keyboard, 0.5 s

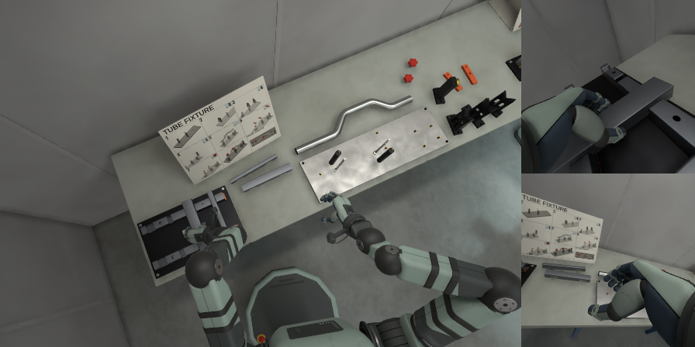R 186 957 141, -45 89 4, 6 -1 100, 47, tips 12 10 105, 18 69 105, 3 69 106, -11 69 102. L -257 1204 111, -16 90 41, 94 0 35, 35, tips 13 -16 104, 17 -64 105, 4 -63 105, -11 -62 102. Base. Camera 1258, -1 97 26, 100 1 0

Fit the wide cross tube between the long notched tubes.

L> f11 w1 x15 thumb -1 10 3 index 0 -7 2 middle 0 -3 1
